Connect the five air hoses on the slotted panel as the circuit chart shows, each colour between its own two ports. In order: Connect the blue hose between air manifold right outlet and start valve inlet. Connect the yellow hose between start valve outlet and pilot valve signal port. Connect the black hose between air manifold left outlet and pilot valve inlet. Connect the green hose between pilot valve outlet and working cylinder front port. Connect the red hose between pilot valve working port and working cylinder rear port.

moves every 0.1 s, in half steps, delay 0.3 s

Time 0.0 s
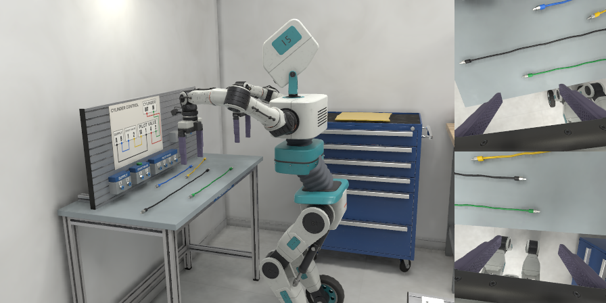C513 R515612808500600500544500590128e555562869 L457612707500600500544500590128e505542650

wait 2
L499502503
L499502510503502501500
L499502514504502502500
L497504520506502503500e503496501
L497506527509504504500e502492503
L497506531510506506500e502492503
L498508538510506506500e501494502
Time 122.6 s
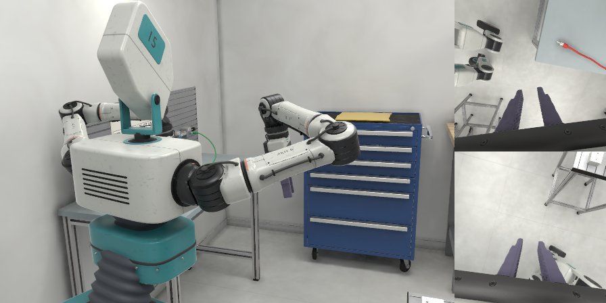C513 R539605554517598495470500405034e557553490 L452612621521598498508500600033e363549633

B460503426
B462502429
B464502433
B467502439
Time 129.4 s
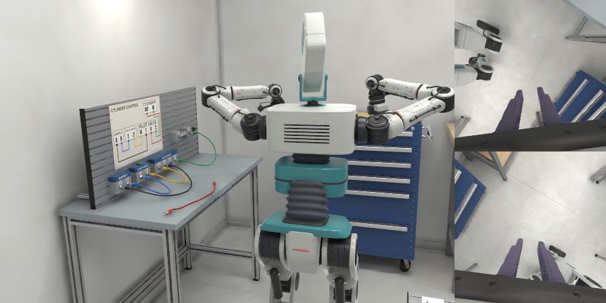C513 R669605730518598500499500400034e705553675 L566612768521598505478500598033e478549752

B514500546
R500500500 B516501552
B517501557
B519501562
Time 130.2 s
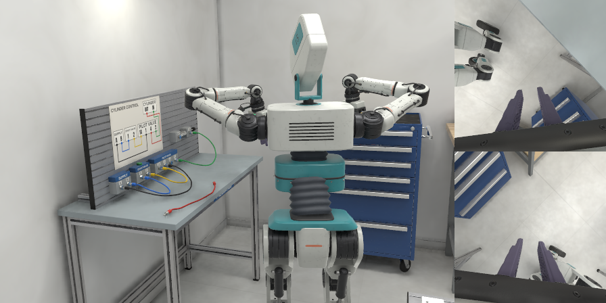C513 R649605766517598504527500404034e699553722 L539612774519598510452500588033e459549734

B524501579
B525501581
B525502582
B525502582
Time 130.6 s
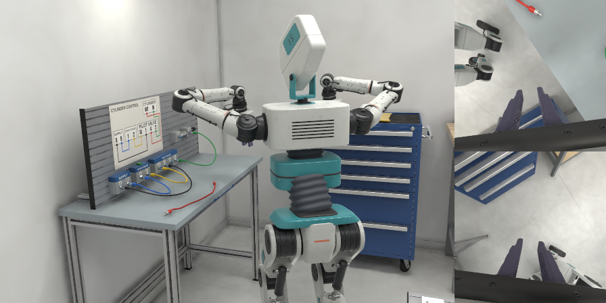C513 R625605790516598508548500412034e684553759 L517612773516598515433500575033e447550716

B524502582
R500500500 B524502581
B524502579
B523502577
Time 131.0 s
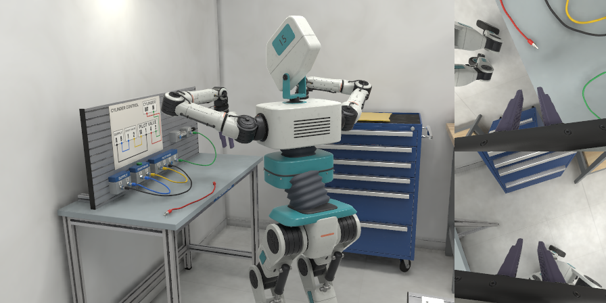C513 R594605810513598512568500427034e658553794 L493612766512598518417500555033e440550693

B522502574
B521501571
B520501567
L500500500 B519501563
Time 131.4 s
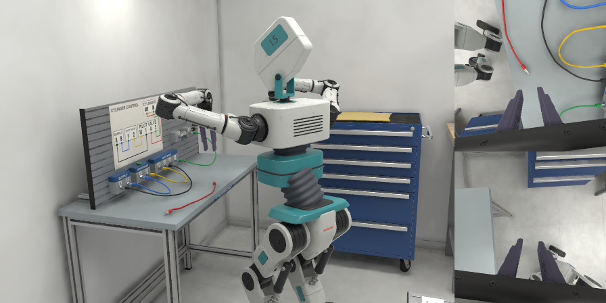C513 R559605820510598514584499446034e625553821 L472612753507598520406500533033e439550670

B518501558
B516501552
B514500546
R503500501 B512500540
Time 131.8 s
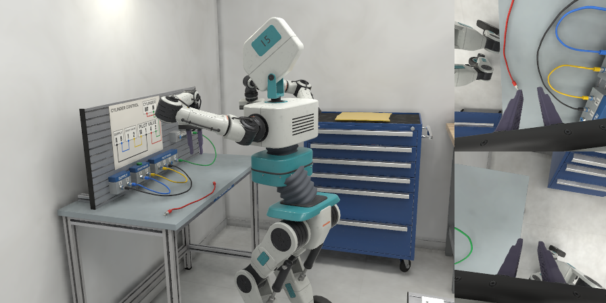C513 R528605822507598516594500465034e593553837 L458612739503598522401500513033e442550650

L501500502 B510500534
B508500527
B506500520
B504500513
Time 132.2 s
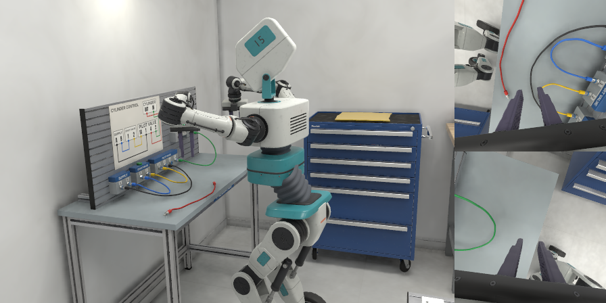C513 R509605821504598517597500478034e569553844 L450612728500598522400500500033e447550637

R503500501 L501500502
hold
hold
hold
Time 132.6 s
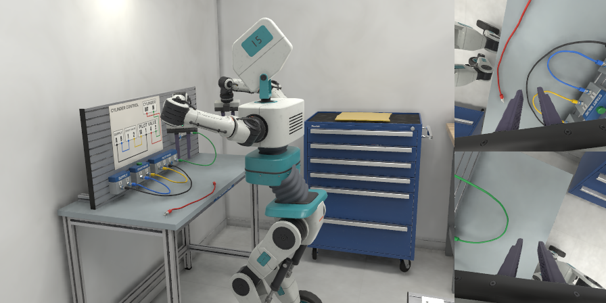C513 R498605819503598517599500485034e558553847 L446612722498598522400500492033e450550632

hold
R494512478500498500500e492484493 L497508479497506499500
R489524451500496500500e474478487 L496518456493512499500
R483536429500492500500e453486483 L492530433488516500500
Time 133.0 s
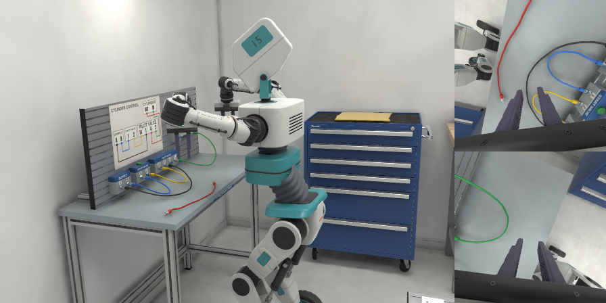C513 R498605818503598517599500486034e558553847 L446612722498598521400500492033e450549632

R478546416500492500500e434494477 L490538421486520499500
R476550408500492500500e423496470 L488540415484522500500
R475550406498490501500e420502465 L486540414485522502500
R476550408498490501500e419504459 L486540414483522503500
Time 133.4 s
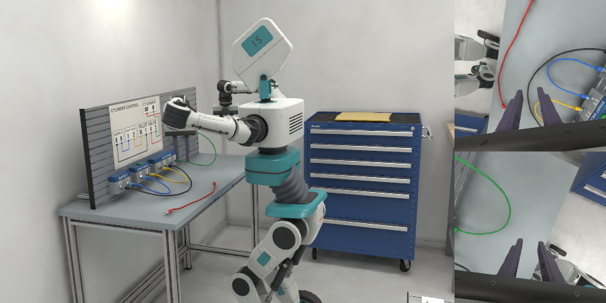C513 R496608811502598518599500488034e552550844 L445615715499598518400500498033e452553627

R476550408498492501500e420506451 L486538414483522503500
R473550407498492501500e420510444 L484538415483522503500
R473548407498490501500 L484538415484522504500
R476548408498490501500 L486538414484522504500
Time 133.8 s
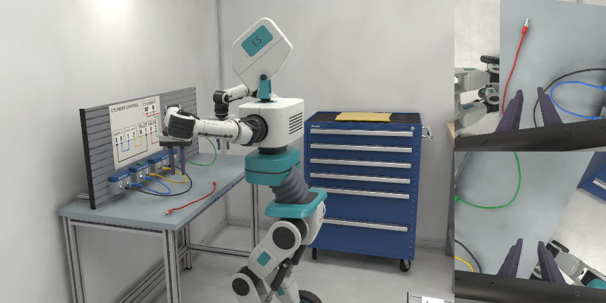C513 R489621789501598518600500496034e534549837 L442625694501600505401500517033e457560617

R475550411498490501500 L485538417484522504500
R475550415498492501500 L486540423487520505500
R478550425498494501500 L488542431489518504500
R485546442498494501500 L491542448490514503500
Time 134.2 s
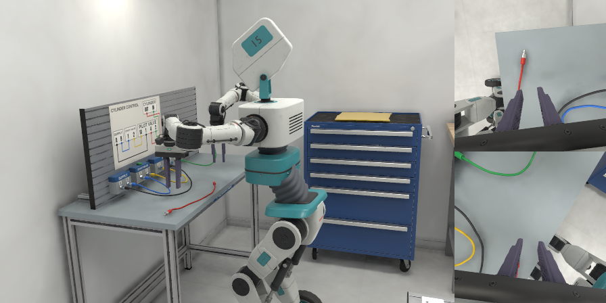C513 R483632769500598518600500503034e516553823 L438633675498600494406500533033e464568608

R490538462 L494538465493508504500
R493522483 L497522483495504503500
hold
R500500500
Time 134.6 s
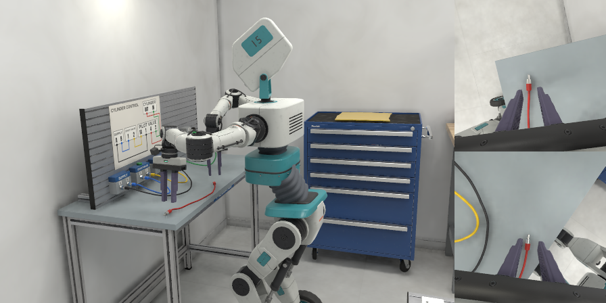C513 R478642753499598518600499507034e504559809 L435642661494599487411500545033e472575602

hold
R500500500 L500502500
R501508502500498500500 L500508500500506500500
R501516502 L500514500502512499500
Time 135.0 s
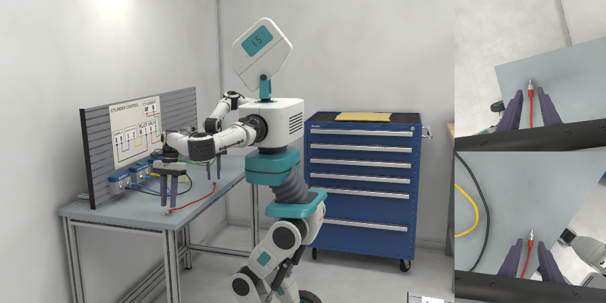C513 R477646750499598517600500508034e502561807 L434646658492598484412500548033e473576601

R501522502500498500500 L499522498502512499500
R503524501 L497526499500512500500
R502524499 L500524500
R500522500 L501520502
